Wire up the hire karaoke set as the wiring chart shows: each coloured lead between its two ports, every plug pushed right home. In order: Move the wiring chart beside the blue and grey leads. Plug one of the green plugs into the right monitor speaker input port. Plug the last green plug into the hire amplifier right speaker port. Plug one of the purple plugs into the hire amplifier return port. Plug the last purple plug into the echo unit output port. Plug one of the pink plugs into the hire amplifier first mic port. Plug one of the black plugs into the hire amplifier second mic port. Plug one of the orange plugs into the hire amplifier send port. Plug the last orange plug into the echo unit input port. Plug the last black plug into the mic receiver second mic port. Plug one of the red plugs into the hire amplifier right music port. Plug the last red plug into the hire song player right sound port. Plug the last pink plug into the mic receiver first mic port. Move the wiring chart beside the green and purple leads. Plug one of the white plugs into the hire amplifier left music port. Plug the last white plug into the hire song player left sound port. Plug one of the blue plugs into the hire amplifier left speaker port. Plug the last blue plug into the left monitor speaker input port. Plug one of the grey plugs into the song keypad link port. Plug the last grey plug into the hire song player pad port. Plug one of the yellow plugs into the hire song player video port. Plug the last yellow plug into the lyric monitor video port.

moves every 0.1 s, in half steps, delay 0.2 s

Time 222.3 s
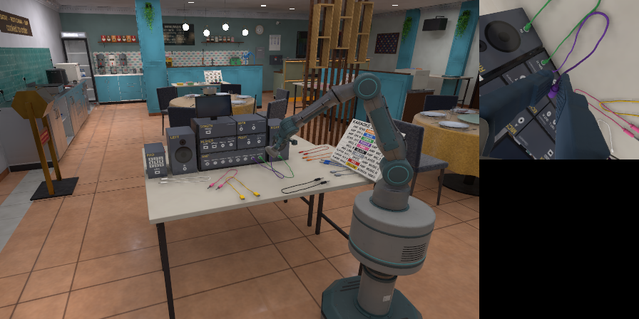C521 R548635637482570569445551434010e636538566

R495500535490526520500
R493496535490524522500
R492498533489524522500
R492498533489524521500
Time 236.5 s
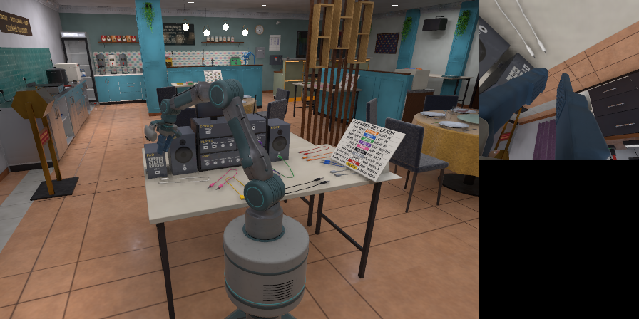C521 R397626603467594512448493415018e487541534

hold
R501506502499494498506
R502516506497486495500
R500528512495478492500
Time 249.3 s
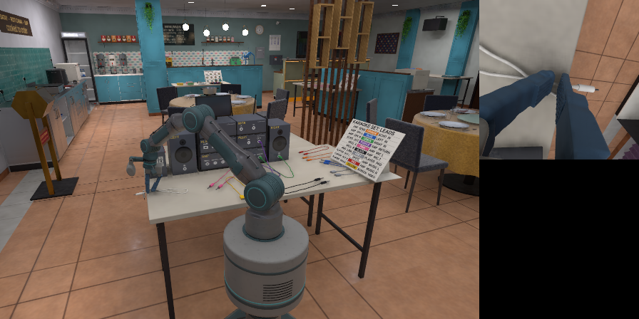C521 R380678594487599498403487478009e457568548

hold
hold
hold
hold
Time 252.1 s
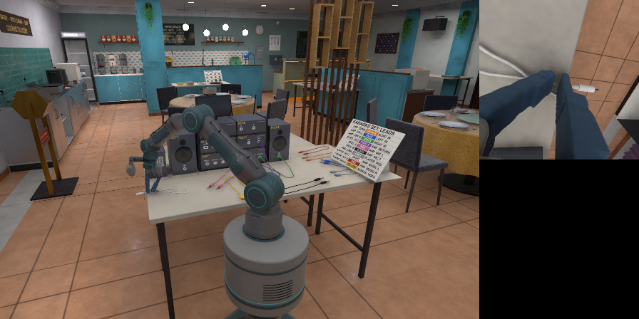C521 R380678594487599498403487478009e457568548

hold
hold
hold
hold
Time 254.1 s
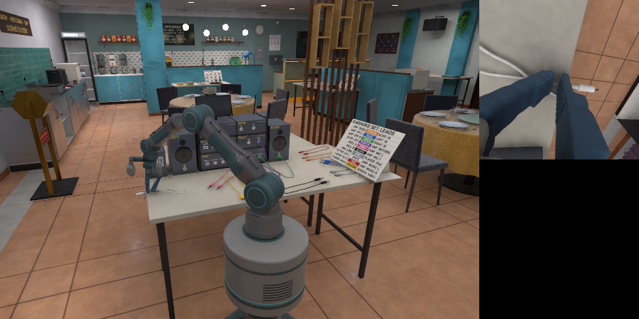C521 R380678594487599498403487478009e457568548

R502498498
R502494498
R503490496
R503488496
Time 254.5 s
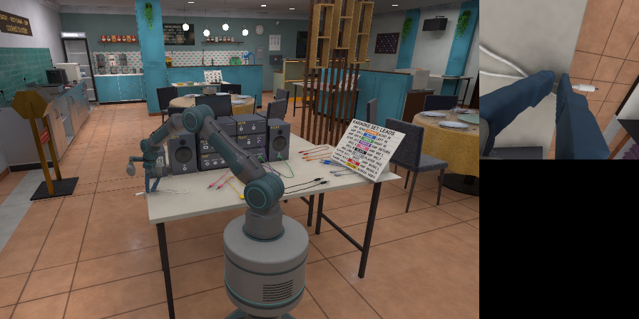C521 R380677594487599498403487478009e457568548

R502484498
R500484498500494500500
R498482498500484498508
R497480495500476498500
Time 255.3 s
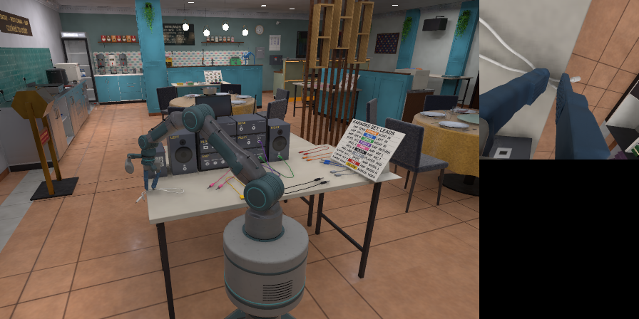C521 R379672594489599496408488463016e457567547

R496490498503466499500
R498494496501466498500
R496494495503468499500
R495496496503468500500
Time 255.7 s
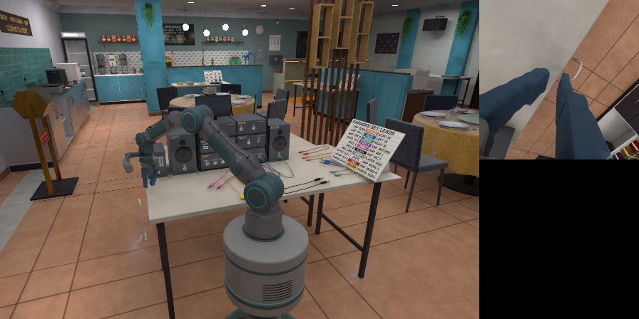C521 R378669594492600495419491442017e456568547

R496494496504468498500
R496496496503468497500
R496496495502466499500
R496496498502466499500
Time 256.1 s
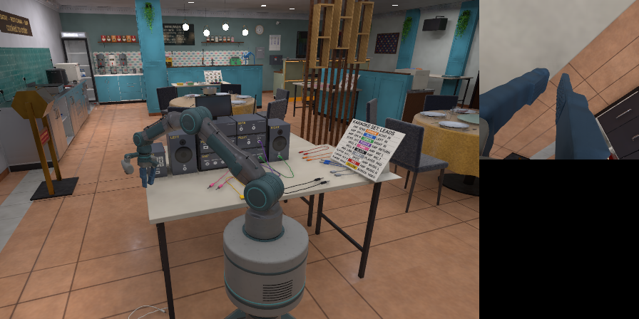C521 R376669593494600496435493424017e454570547

R496494498503468501500
R495496496504468500500
R496496497504468498500
R497496497502468499500
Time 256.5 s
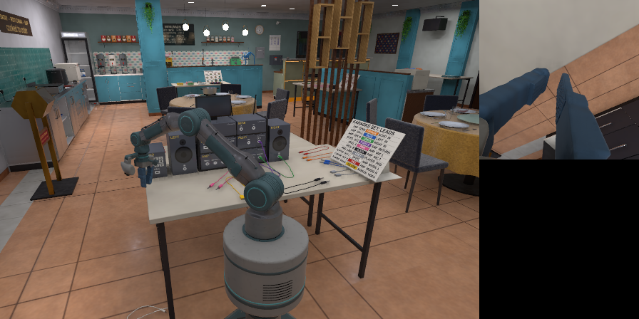C521 R375669593496600496456495411017e453571547

R497498497502468499500
R497496497504466499500
R495496497504466499500
R495494497502468500500
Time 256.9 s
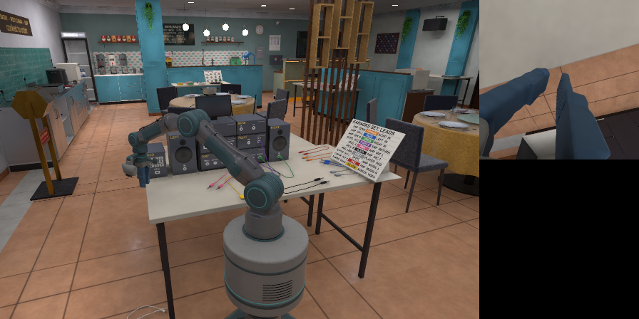C521 R374668592497600497478497403017e452573546

R496494496502468498500
R498494498502470498500
R498496498502474500500
R498496500502482500500
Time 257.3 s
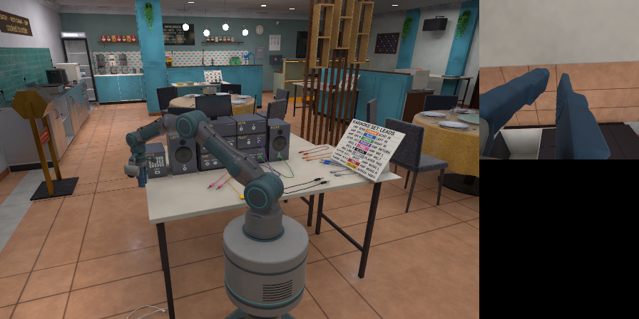C521 R372668592499600499502499400017e450574546

R498496500502488500500
R500498498
R502498498500498500500
hold
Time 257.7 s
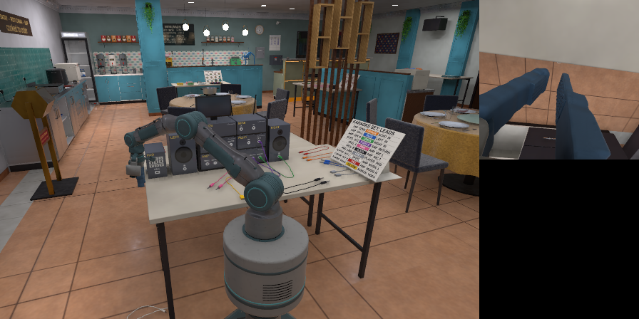C521 R371668592500600500517500401017e450575546

hold
R518486501498494502500
R535472507493488503500
R558458514489482504500
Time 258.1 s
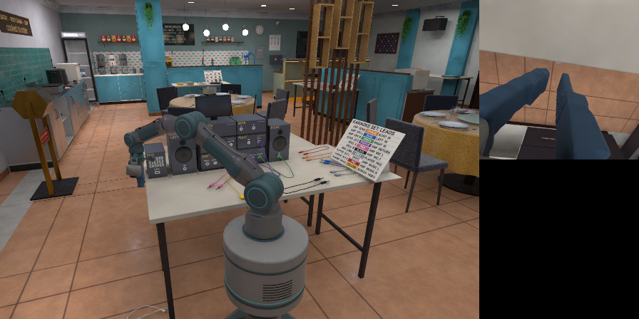C521 R371668592500600500518500402017e450575546

R573452514487476503500
R578448516486474505500
R577450515486474504500
R577460517485474501500
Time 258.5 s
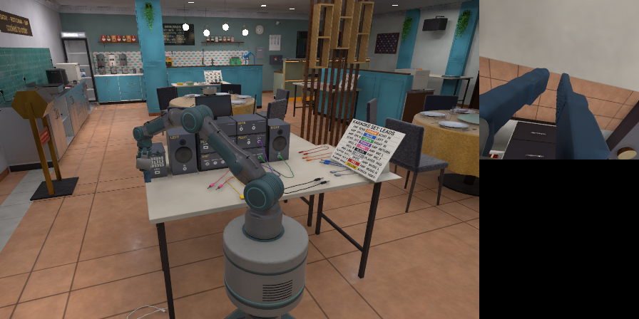C521 R382661595498600493531494405017e458567547

R579472519485474500500
R583486520486474498500
R587496520487474495500
R589502518487474495500
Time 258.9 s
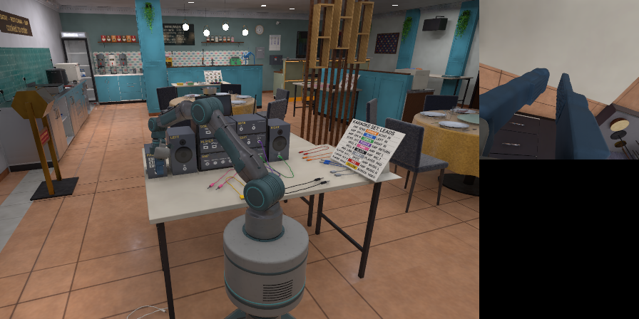C521 R398653599498598482548485414017e467560550

R590506518487476494500
R590508520489476495500
R590512519488474493500
R589512519488474493500
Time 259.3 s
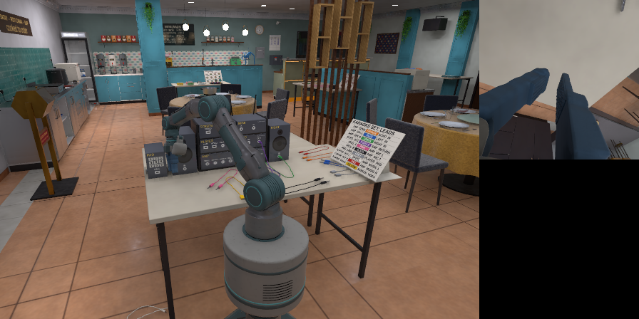C521 R416654603504596473563476426017e474558555

R591512520488474492500
R590510521488474495500
R588508523489476494500
R583514522489478494500
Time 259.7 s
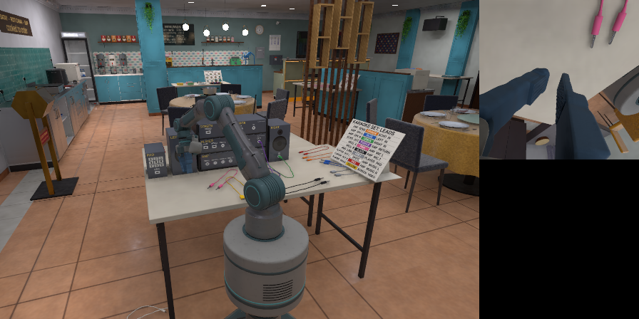C521 R434657607514593466574467442017e479559560

R577522519490480495500
R564530510493486498500
R548534501496490498500
R532532496
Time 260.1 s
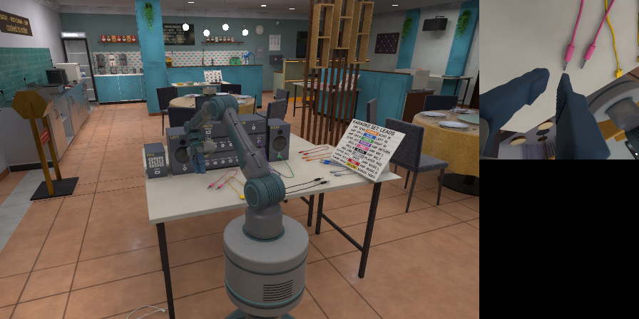C521 R451660612522589461582461458017e483561565

R517528496
R509516496
hold
hold
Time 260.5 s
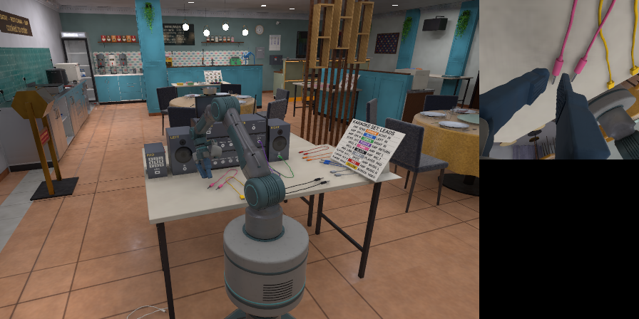C521 R459667612525588460583460462017e484562567

hold
R503500498
R508506497
R512512496
R514516495
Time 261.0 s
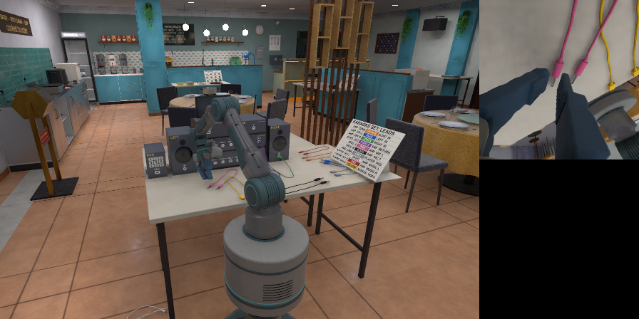C521 R459668612525588461583460462017e484562567

R512518496
R512518499502498499500
R512516499
R509514496
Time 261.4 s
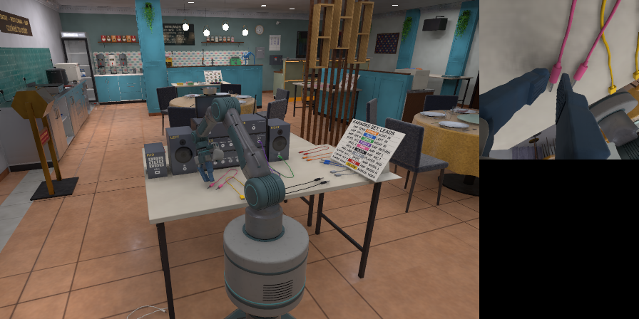C521 R461672612525588460583459462017e485563568

R509510496
R506506498500500500497
R503504498500500500507
R502504496
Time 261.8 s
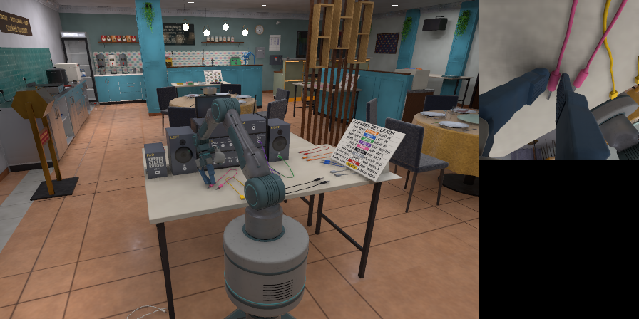C521 R463676611526588461583459462017e485563569

R503504498
R503504498
R503506498
R503506498
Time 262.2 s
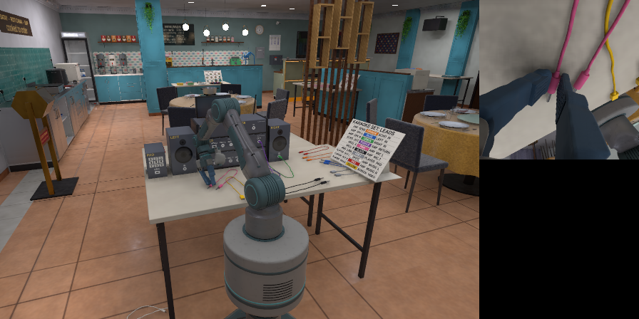C521 R463677611526588461583459462013e485564569

R503506498500500500487
hold
hold
hold
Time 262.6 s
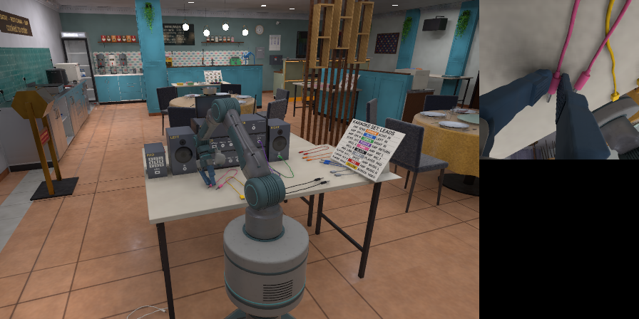C521 R463677611525589462583460462013e485564569

hold
hold
R503488498
R503470498
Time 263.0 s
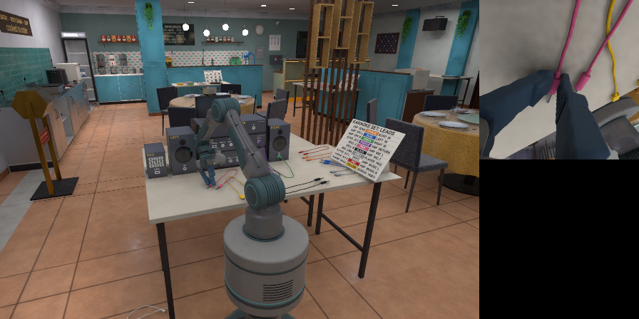C521 R463677611525589462584460462011e485564569

R504450502501502502500
R507438507503506505500
R512438514506510508500
R515442518507512510500
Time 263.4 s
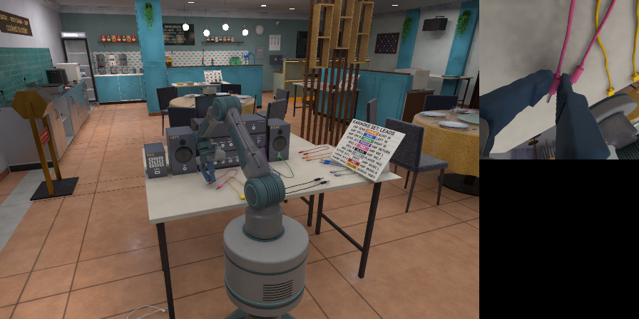C521 R463671612525589462583460461011e486561567

R517448527507516513500
R517450532509518516500
R519450534512518516500
R520448530513518516500
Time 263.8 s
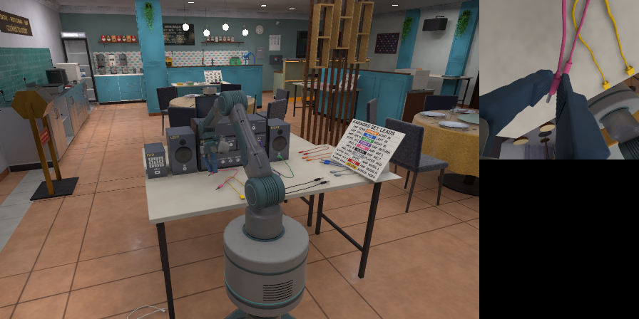C521 R466659617513592464582469451011e493555564

R519448529510518515500
R519448531510518515500
R520446531511520515500
R522444529510520513500
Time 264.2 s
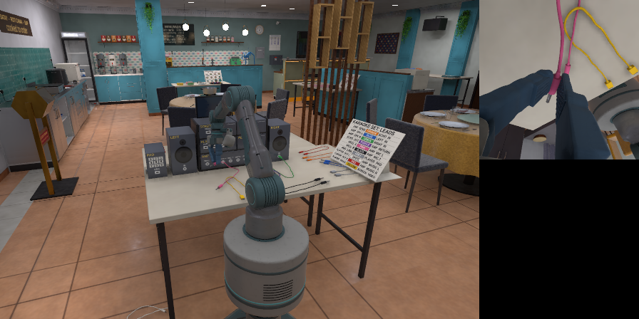C521 R470649624498596471577483439011e500550560

R525444528510520510500
R527446526510520510500
R527444524509520508500
R529442522509520508500
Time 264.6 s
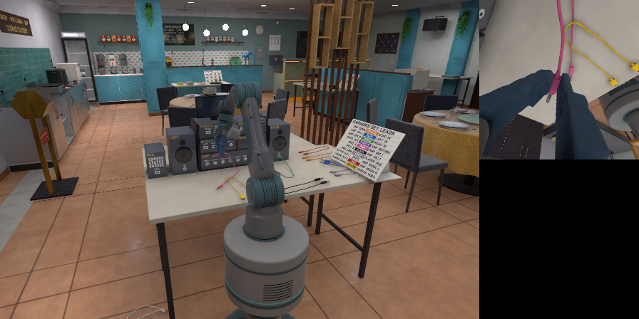C521 R474638630486597479568494427011e507546557

R529444524509522508500
R529448525508522509500
R527448527507520507500
R525448527509520508500
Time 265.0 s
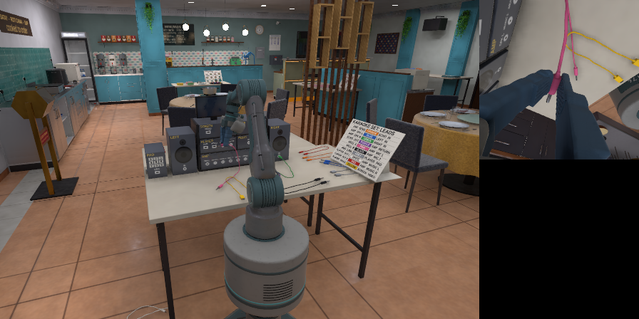C521 R480626636478597489556503417011e512542552

R525446523509522508500
R526446523509522508500
R528448525510520508500
R529450526510520507500
